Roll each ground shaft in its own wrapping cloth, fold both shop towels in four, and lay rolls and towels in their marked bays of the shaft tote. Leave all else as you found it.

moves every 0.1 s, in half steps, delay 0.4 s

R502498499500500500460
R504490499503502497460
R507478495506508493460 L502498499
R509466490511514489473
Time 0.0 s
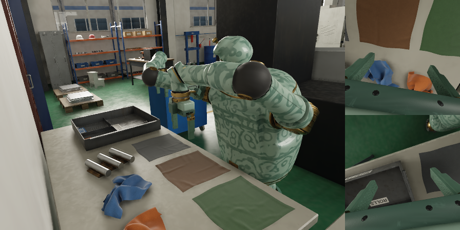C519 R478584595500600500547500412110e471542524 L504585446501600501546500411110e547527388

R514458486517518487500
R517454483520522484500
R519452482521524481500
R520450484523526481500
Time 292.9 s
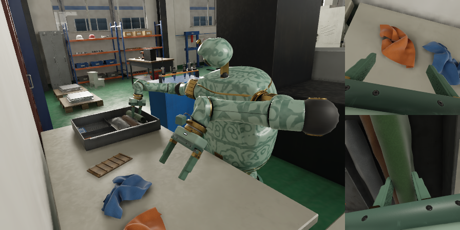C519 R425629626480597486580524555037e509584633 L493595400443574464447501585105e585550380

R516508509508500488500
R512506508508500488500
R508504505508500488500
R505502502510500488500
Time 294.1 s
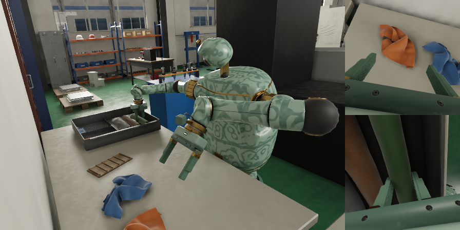C519 R431637630499600499583501556038e505579633 L493595400443574464447501585105e585550380

hold
R500498500
R500500500
hold
R502500499
R502502499
hold
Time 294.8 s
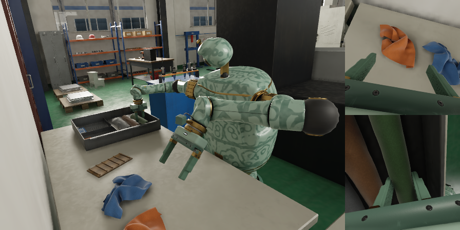C519 R431638630500600500583500556038e504579633 L493595400443574464447501585105e585550380

R500496500
hold
hold
hold
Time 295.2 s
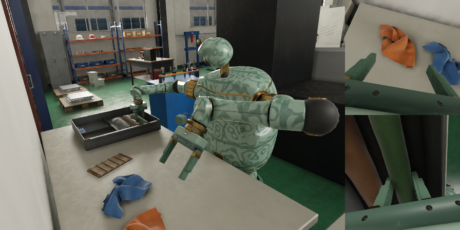C519 R431638630500600500583500556038e504579633 L493595400443574464447501585105e585550380

hold
hold
R502498499
R502500499
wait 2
R500502500500500500514
R500502500500500500507
hold
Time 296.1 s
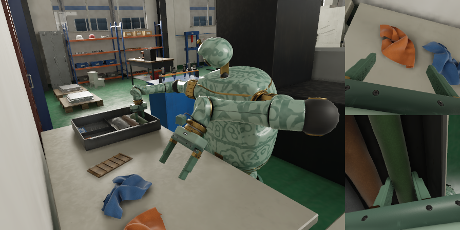C519 R431638630500600500583500556038e504579633 L493595400443574464447501585105e585550380

R503498501
hold
hold
hold
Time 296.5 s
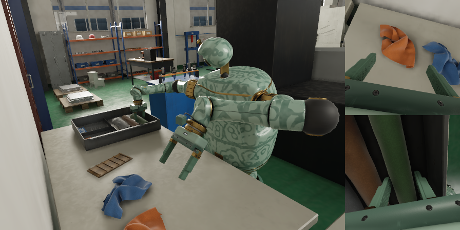C519 R431638630500600500583500556044e504579633 L493595400443574464447501585105e585550380

hold
hold
R500500500500500500510
hold
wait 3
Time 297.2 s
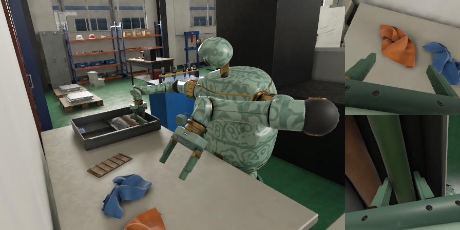C519 R431638630500600500583500556045e504579633 L493595400443574464447501585105e585550380

hold
hold
hold
hold
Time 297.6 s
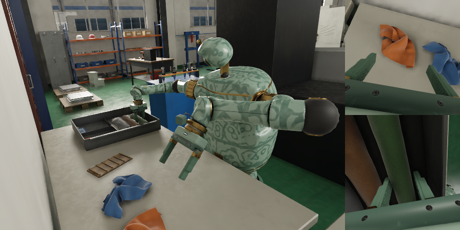C519 R431638630500600500583500556053e504579633 L493595400443574464447501585105e585550380

hold
R502488499
R502476499
R502466499
R500458500
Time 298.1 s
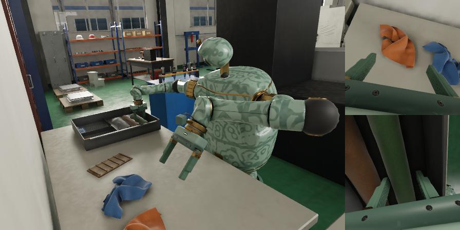C519 R431638630500600500583500556055e504579633 L493595400443574464447501585105e585550380

R499452498
R499448496
R497448493
R494450490e490490497
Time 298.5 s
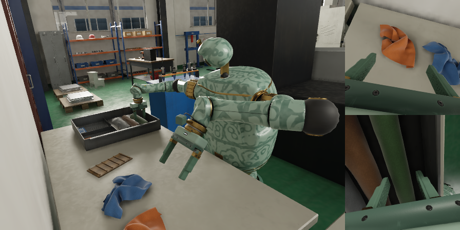C519 R432634630500600500583500556055e504578633 L493595400443574464447501585105e585550380

R493454488e488492496
R493460488e488492496
R494472490
R495480491
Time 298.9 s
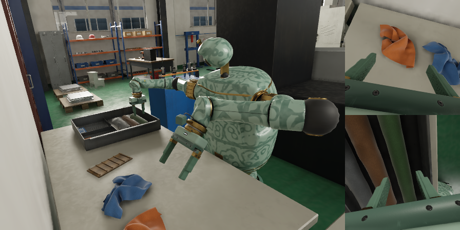C519 R431624629500600500583500556055e504574633 L493595400443574464447501585105e585550380

R499490496
hold
hold
R498496484500500500540
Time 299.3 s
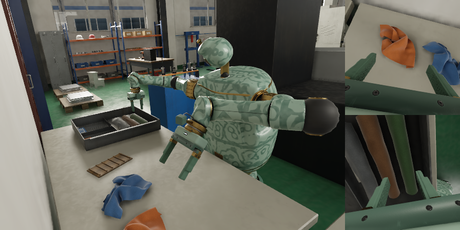C519 R430616627500600500583500556055e501573632 L493595400443574464447501585105e585550380

R497492465
R496488444
R493486432500502500500
R493484419
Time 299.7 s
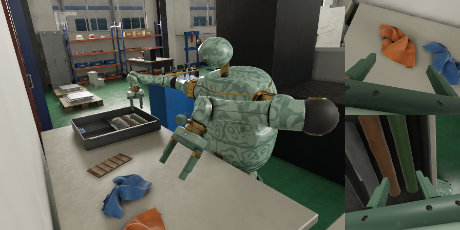C519 R429614626500600500583500556055e501572632 L493595400443574464447501585105e585550380

R493482410
R493482410
R494482412
R496484412497502499500
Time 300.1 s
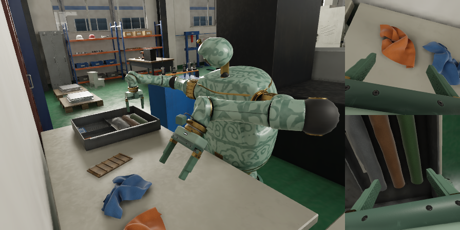C519 R428612616500600500583500556095e498571631 L493595400443574464447501585105e585550380

R498486411
R500486410500502500500
R500486410
R500488412
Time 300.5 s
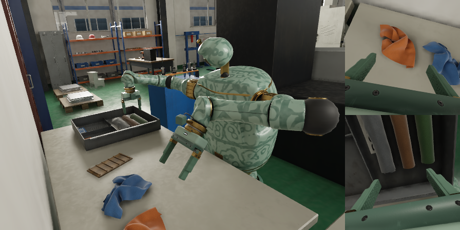C519 R426609597500600500583500556095e490570628 L493595400443574464447501585105e585550380

R503490413
R505492412
R506494410498502501500
R507494412e458486458
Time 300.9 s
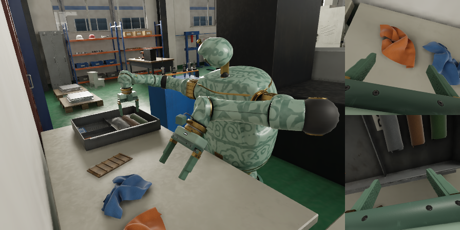C519 R426606578500600500584500554095e481568622 L493595400443574464447501585105e585550380

R507494412e458482452
R507494412
R509494413
R511494412
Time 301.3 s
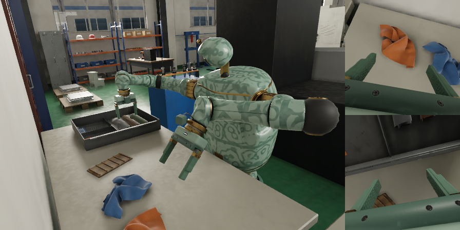C519 R426604560500600500584500554095e472566614 L493595400443574464447501585105e585550380

R511494412
R511496412
R510498410
R511496412
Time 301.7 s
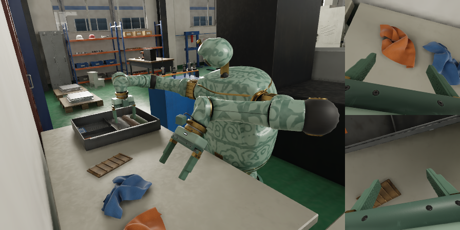C519 R427604541500600500585500553095e463563603 L493595400443574464447501585105e585550380

R513498411
R513496411
R515496411
R515496411
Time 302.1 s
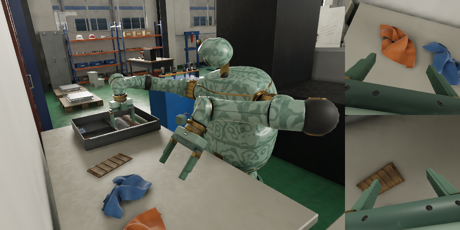C519 R429603522500600500585500553095e455561588 L493595400443574464447501585105e585550380

R516496413
R518498412
R519498411
R519498411
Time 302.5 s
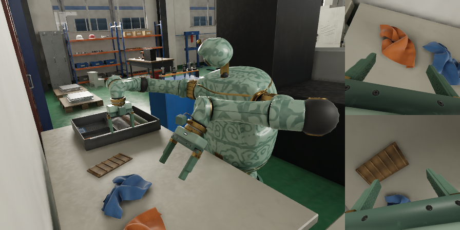C519 R432602503500600500585500553095e450560572 L493595400443574464447501585105e585550380

R519496411
R522496412
R525498413
R524498422
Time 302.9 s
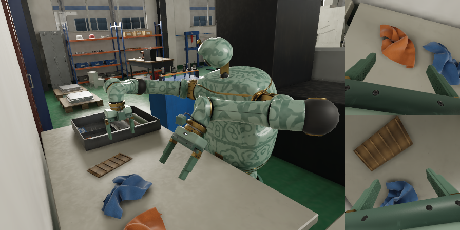C519 R435602484500600500585500553095e449559554 L493595400443574464447501585105e585550380

R519498433
R513498450
R510500464
R504500483
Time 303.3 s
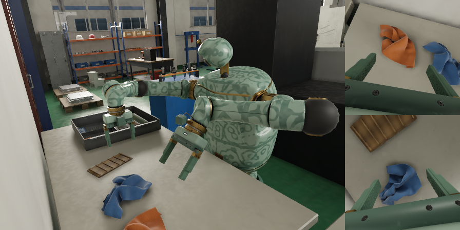C519 R439602466500600500585500553095e453558536 L493595400443574464447501585105e585550380

R502498495
R500498500
hold
R501500502500498500460 L501500502500500500460
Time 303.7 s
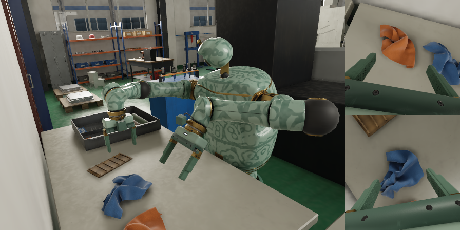C519 R443602454500600500585500553095e457558524 L493595400443574464447501585105e585550380

R498500505500494500460 L500500504504496500460
R492502507500488500460 L499502509508490499460
R489504511500482500472 L497502514512484498486
R485506512500478500500 L495506519515480499500
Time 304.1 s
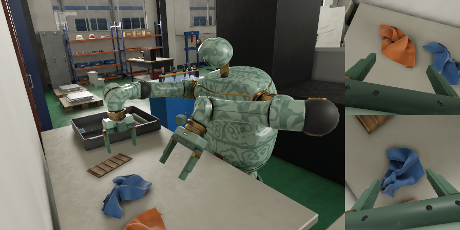C519 R443602453500600500584500553095e458558523 L493595400443574464447501585104e585550380

R484508515500474500500 L493508522516478498500
R484508515500472500500 L492508523519476499500
R484508515500470500500 L492508524521474498500
R484506515500470500500 L492510524521474498500
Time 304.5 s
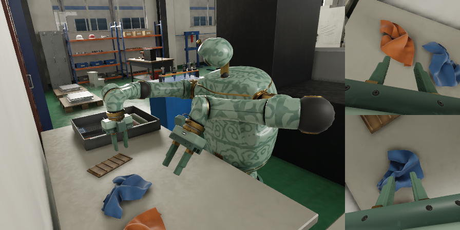C519 R441602455500600500579500562032e457558525 L492595402447577464440496580050e583549381

R483506513500470500500 L492510524520476497500
R485508512500470500500 L492510524518476497500
R487510509500470500500 L492510524519474499500
R488508509500470500500 L492510524521474498500
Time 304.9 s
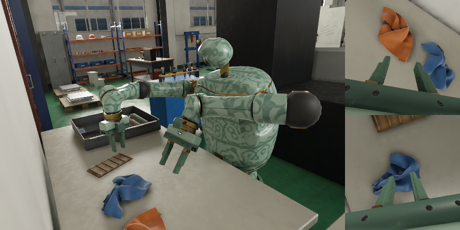C519 R437604458500600500564500577032e456558527 L491597406454582466426486566050e576546383

R488508509500472500500 L492510524521476498500
R488508509498472501500 L492512524521476498500
R488510509500472500500 L490512525518476497500
R490510506500470500500 L490512525518474497500
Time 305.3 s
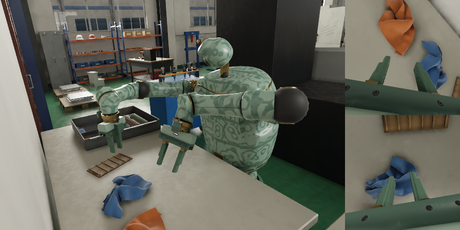C519 R434606460501600500546500589032e455558529 L489600411461587471415479549050e570544385

R491510504500470500500 L492512524516472498500
R491510504500470500500 L494512524514472497500
R493510505500470500500 L492512523513472495500
R493510505498470501500 L490514523512472493500
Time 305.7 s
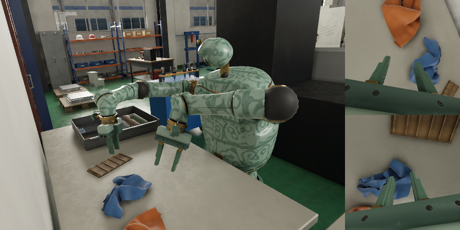C519 R432609461501600500526500597032e454559530 L486602416468592477408475530050e565543387

R493512503498470501500 L492514523510470494500
R493512503500470500500 L492514524511470496500
R493512503500470500500 L492516524511470496500
R493512503500470500500 L492516524513472495500
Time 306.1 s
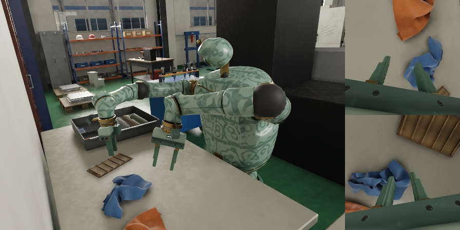C519 R430611462501600500504500600032e454559530 L485605421475595481403476507050e559541390

R493512503500470500500 L492516524513472495500
R494512502500470500500 L492518523511472496500e475498518
R494512502500470500500 L490518525511472496500e474496521
R494512502498472501500 L490516525511472496500
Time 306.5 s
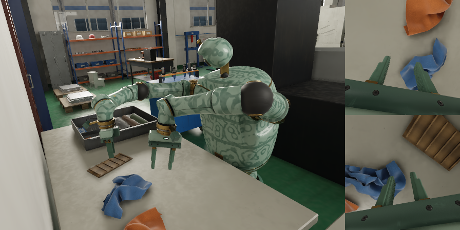C519 R428614462501600500482500598032e454560530 L483609426483597484403480484050e552541394

R496512500498474501500 L492516523511474496500
R497510499500478500500 L493514520509478496500
R499508498501484502500 L497510514507484497500
R500504500501488502500 L499506509504488499500
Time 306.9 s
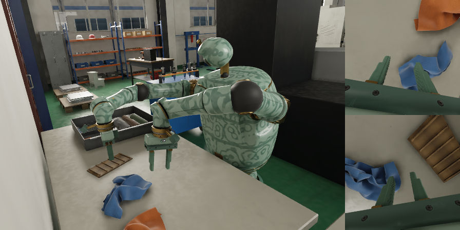C519 R426617463501600500461500592032e454561530 L480613431489599490408486463050e547540398

L500502504
hold
hold
R501500497500494500495
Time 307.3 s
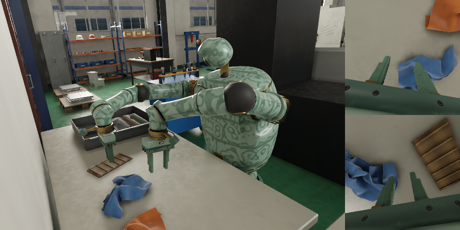C519 R426619463500600500448500585032e454562530 L479616434493600494414491449050e543541400

R502500495500490500500
R506502493500484500500
R507504491500480500500
R509508490500476500500
R508512488498474501500
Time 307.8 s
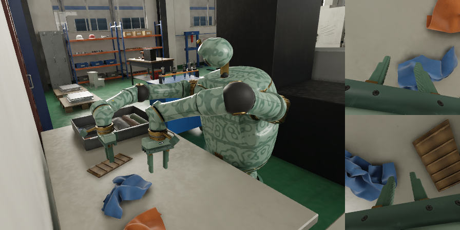C519 R426619462500600500445500584026e454562529 L479616435493600495415491447050e543541401

R508516488498474501500
R508518488500474500500 L501498502
R508520488500474500500
R508522488500472500500
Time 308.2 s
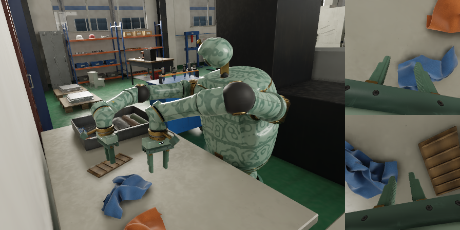C519 R427620461500600501434500575027e455563527 L479616435493600495415491448050e543541401

R511522489500472500500
R509522490500474500500
R508526488498474501500
R510532488498474501500
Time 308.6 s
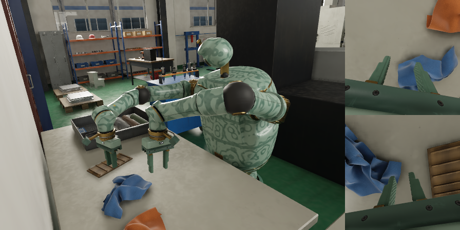C519 R428624458500600500421500561027e456565525 L479616435493600495415491447050e543541401

R509536490500476500500
R509538495500478500500
R506536498500486500500
R504530499
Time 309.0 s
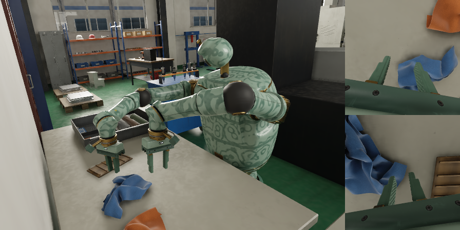C519 R430630455500600500410500544027e457568523 L479616435493600495415491448050e543541401

R502522499
R502516499
hold
hold
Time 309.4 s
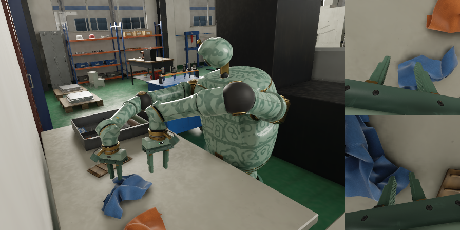C519 R432638454501600500405500530027e458572521 L479616435493600495415491448050e543541401

hold
hold
R501504502
hold
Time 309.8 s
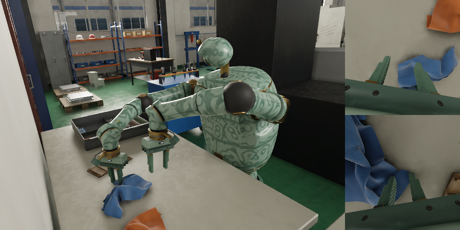C519 R432641454501600500405500530027e459574520 L479616435493600494415491448050e543541401

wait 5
R500504500500500500492
hold
hold
hold
R499504503
hold
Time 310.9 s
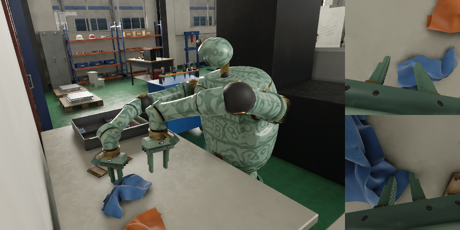C519 R432641454501600500405501530023e458574520 L479616435493600495415491448050e543541401

hold
R499504503500500500492
hold
hold
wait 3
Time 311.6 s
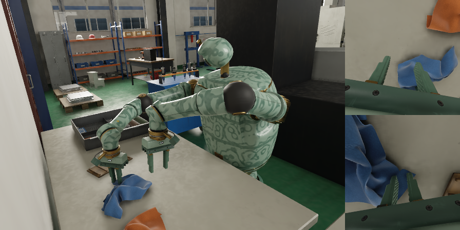C519 R432641454501600500405501530016e458574520 L479616435493600495415491448050e543541401

R501504502501500502494
R501504502501500502494
hold
R498506501502500499495
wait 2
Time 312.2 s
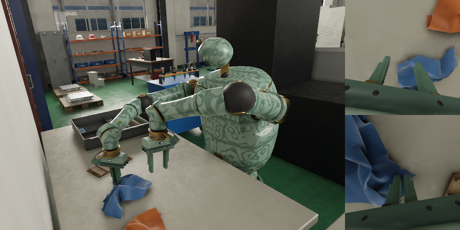C519 R432641454500600500404501530002e458574521 L479616435493600495415491448050e543541401

hold
hold
hold
hold
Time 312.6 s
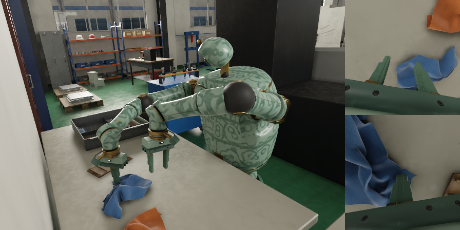C519 R432641454501600500404501529000e459574520 L479616435493600495415491448050e543541401

R501490502
R501484502
R501486502
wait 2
R500498500
hold
R503498501498500501540
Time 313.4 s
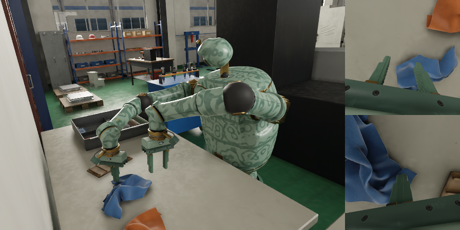C519 R432639454501600500404501529000e458573520 L479616435493600495415491448050e543541401

R503494501498494501540
R503490503500488500540
R503484503500480500515
R506480504500476500500
